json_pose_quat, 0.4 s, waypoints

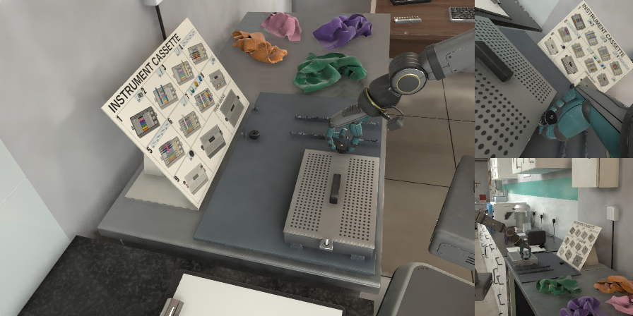R 411 135 61, 0 0 -100, 96 29 0, 16, tips 12 18 105, 13 57 106, 6 38 59. Base. Camera 189 779 642, 48 -57 -67, -82 -56 -11
{"arm": {"position": [0.411, 0.135, 0.061], "rotation": [0.001, -0.596, -0.803, -0.002], "gripper": 0.016, "thumb": [0.012, 0.018, 0.105], "index": [0.013, 0.057, 0.106], "middle": [0.006, 0.038, 0.059]}, "base": [0.000, 0.000, 0.000]}

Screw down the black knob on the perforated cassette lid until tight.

{"arm": {"gripper": 0.010, "thumb": [-0.004, 0.024, 0.105], "index": [0.028, 0.052, 0.105]}}
